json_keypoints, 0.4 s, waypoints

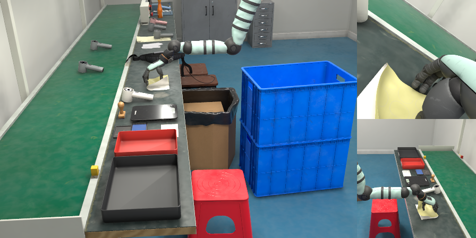R 570 19 18, 8 8 -99, 100 0 8, 61, tips 14 5 124, 24 81 125, 5 81 125, -14 82 122, -35 81 110. Base. Camera 463 2209 792, -1 -91 -42, -100 3 -4
{"arm": {"points": [561.2, 9.9, 136.8, 530.4, 19.3, 14.4, 610.6, 19.4, 20.7], "thumb": [14.2, 5.4, 124.0], "index": [23.5, 80.6, 125.2], "middle": [5.0, 81.2, 125.2], "ring": [-14.0, 82.5, 121.8], "little": [-35.1, 80.5, 109.6]}, "base": [0.0, 0.0, 0.000]}

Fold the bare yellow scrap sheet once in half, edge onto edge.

{"arm": {"points": [565.2, 9.7, 135.9, 543.7, 18.9, 14.4, 603.3, 19.0, 18.6], "thumb": [15.2, 20.4, 124.0], "index": [23.3, 73.4, 125.2], "middle": [5.0, 76.3, 125.2], "ring": [-13.5, 72.7, 121.8], "little": [-33.3, 72.7, 109.6]}, "base": [0.0, -0.2, 0.000]}
